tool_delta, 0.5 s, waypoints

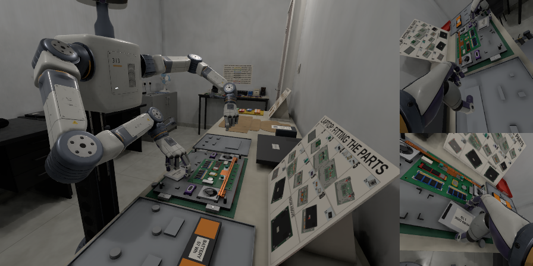R -76 363 663, 5 100 -3, 83 -5 -55, 76, tips 15 2 125, 24 93 125, 6 92 125, -10 40 66, -21 39 60. L 151 289 996, 0 100 0, 7 0 100, 34, tips 15 -13 109, 15 -80 110, 6 -44 75, -10 -40 66, -21 -39 60. Base. Camera 380, 1 30 95, 100 -3 0

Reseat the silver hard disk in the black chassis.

R499501505500500500501t500500500i500500500m500500500r500500500l500500500 L500500500500500500499t500500500i500500499m500500500r500500500l500500501 B500500500
